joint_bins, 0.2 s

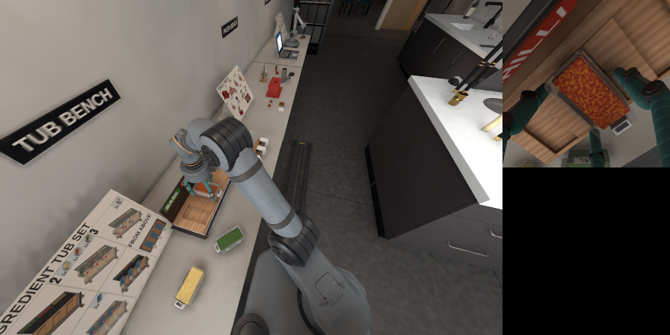R joints -50 -17 39 90 -16 59 141, 322 500 113, 0 0 -100, 100 0 0, 97. Torso joints 793. Base. Camera 12 190 780, 59 17 -79, 29 -96 0

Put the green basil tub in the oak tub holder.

127 129 121 123 124 142 123 194 128 128 128 128
